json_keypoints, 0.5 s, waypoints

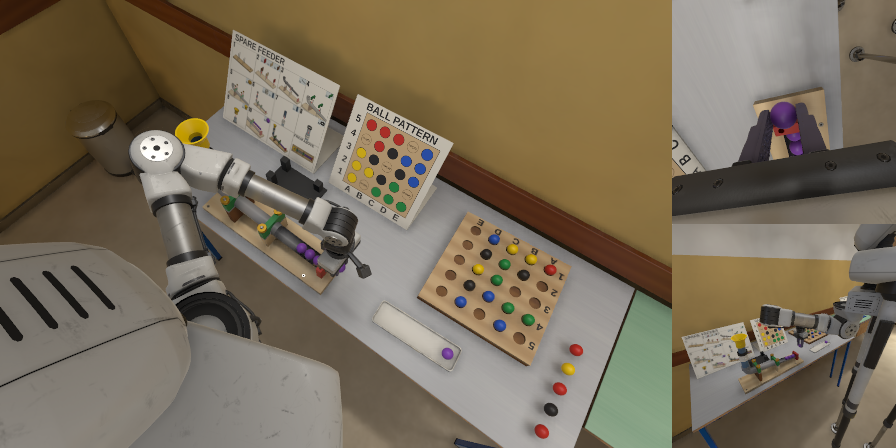R 528 -116 881, 0 0 -100, -93 36 0, 28. Base. Camera 206 -206 1770, 44 13 -89, 27 -96 -1
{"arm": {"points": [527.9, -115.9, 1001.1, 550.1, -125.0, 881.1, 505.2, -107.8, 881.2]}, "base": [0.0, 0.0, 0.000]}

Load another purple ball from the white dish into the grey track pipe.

{"arm": {"points": [577.9, 14.7, 992.5, 587.1, 10.8, 872.5, 568.4, 17.9, 872.5]}, "base": [0.5, 0.3, 0.000]}
